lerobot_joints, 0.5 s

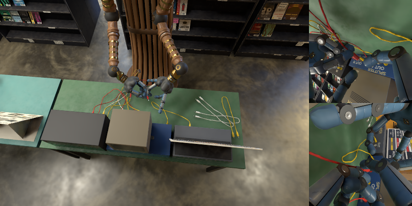R joints -10 -13 2 92 70 -55 -29, 520 42 884, 38 84 -39, 86 -17 47, 0, tips 0 16 154, 11 0 179, 0 -24 111, -10 0 179. L joints 66 -23 -43 107 33 -84 -102, 540 86 910, 41 -62 -66, -11 69 -72, 27, tips 0 23 163, 146 0 158, 0 -23 163, -146 0 158. Torso joints 588. Base. Camera 1105 189 2061, -41 -7 -91, -10 99 -3
{"right_j1.pos": -10.3, "right_j2.pos": -13.3, "right_j3.pos": 1.5, "right_j4.pos": 91.6, "right_j5.pos": 70.3, "right_j6.pos": -54.8, "right_j7.pos": -29.4, "right_grip.pos": 0, "right_thumb_x.pos": 0.0, "right_thumb_y.pos": 16.2, "right_thumb_z.pos": 153.5, "right_index_x.pos": 11.2, "right_index_y.pos": 0.2, "right_index_z.pos": 178.8, "right_middle_x.pos": -0.1, "right_middle_y.pos": -24.0, "right_middle_z.pos": 111.3, "right_ring_x.pos": -9.8, "right_ring_y.pos": 0.1, "right_ring_z.pos": 178.6, "left_j1.pos": 66.1, "left_j2.pos": -23.3, "left_j3.pos": -42.6, "left_j4.pos": 107.0, "left_j5.pos": 32.8, "left_j6.pos": -83.8, "left_j7.pos": -102.1, "left_grip.pos": 14, "left_thumb_x.pos": 0.0, "left_thumb_y.pos": 23.1, "left_thumb_z.pos": 162.7, "left_index_x.pos": 145.6, "left_index_y.pos": 0.3, "left_index_z.pos": 157.8, "left_middle_x.pos": -0.1, "left_middle_y.pos": -23.4, "left_middle_z.pos": 163.1, "left_ring_x.pos": -145.8, "left_ring_y.pos": -0.1, "left_ring_z.pos": 157.8, "t1.pos": 588.0, "forward.pos": 0.0, "left.pos": 0.0, "turn_left.pos": 0.0}

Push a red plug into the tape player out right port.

{"right_j1.pos": -10.3, "right_j2.pos": -13.3, "right_j3.pos": 1.5, "right_j4.pos": 91.6, "right_j5.pos": 70.3, "right_j6.pos": -54.8, "right_j7.pos": -29.4, "right_grip.pos": 0, "right_thumb_x.pos": 0.0, "right_thumb_y.pos": 19.5, "right_thumb_z.pos": 150.7, "right_index_x.pos": -4.5, "right_index_y.pos": -1.1, "right_index_z.pos": 169.1, "right_middle_x.pos": -0.1, "right_middle_y.pos": -25.7, "right_middle_z.pos": 113.1, "right_ring_x.pos": 5.8, "right_ring_y.pos": 1.6, "right_ring_z.pos": 168.9, "left_j1.pos": 66.0, "left_j2.pos": -23.2, "left_j3.pos": -42.4, "left_j4.pos": 107.3, "left_j5.pos": 33.0, "left_j6.pos": -84.5, "left_j7.pos": -101.9, "left_grip.pos": 13, "left_thumb_x.pos": 0.0, "left_thumb_y.pos": 23.5, "left_thumb_z.pos": 163.0, "left_index_x.pos": 145.9, "left_index_y.pos": 0.3, "left_index_z.pos": 157.5, "left_middle_x.pos": -0.1, "left_middle_y.pos": -22.4, "left_middle_z.pos": 163.0, "left_ring_x.pos": -145.9, "left_ring_y.pos": -0.2, "left_ring_z.pos": 158.0, "t1.pos": 588.0, "forward.pos": -0.1, "left.pos": 0.0, "turn_left.pos": 0.0}
